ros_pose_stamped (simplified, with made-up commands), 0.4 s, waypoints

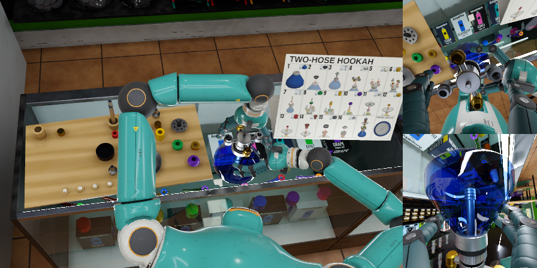R 408 33 86, 8 90 -42, -100 8 -2, 92, tips 0 -53 146, 12 63 147, -12 50 147. L 406 42 178, 0 0 -100, -3 -100 0, 126, tips 0 75 146, 12 -74 147, -12 -74 147. Base. Camera -257 95 1190, 54 6 -84, 22 -97 7
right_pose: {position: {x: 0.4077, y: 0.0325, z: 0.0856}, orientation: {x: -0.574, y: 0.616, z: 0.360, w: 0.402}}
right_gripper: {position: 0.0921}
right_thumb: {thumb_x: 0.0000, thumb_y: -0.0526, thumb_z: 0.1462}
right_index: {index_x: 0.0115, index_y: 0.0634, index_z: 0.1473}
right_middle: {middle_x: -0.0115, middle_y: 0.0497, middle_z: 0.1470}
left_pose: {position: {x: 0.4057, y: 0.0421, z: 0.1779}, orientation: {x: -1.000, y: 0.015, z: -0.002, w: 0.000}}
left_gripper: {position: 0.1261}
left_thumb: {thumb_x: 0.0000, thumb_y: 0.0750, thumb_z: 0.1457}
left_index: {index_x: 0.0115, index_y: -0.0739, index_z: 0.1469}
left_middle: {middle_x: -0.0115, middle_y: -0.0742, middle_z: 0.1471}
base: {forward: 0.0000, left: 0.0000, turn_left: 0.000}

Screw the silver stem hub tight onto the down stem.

right_pose: {position: {x: 0.4073, y: 0.0328, z: 0.0781}, orientation: {x: -0.576, y: 0.618, z: 0.359, w: 0.397}}
right_gripper: {position: 0.0771}
right_thumb: {thumb_x: 0.0000, thumb_y: -0.0338, thumb_z: 0.1459}
right_index: {index_x: 0.0115, index_y: 0.0490, index_z: 0.1497}
right_middle: {middle_x: -0.0115, middle_y: 0.0348, middle_z: 0.1467}
left_pose: {position: {x: 0.4083, y: 0.0424, z: 0.1781}, orientation: {x: -0.918, y: -0.396, z: -0.001, w: -0.002}}
left_thumb: {thumb_x: 0.0000, thumb_y: 0.0746, thumb_z: 0.1461}
left_index: {index_x: 0.0115, index_y: -0.0731, index_z: 0.1467}
left_middle: {middle_x: -0.0115, middle_y: -0.0741, middle_z: 0.1471}
base: {forward: -0.0002, left: 0.0000, turn_left: 0.000}
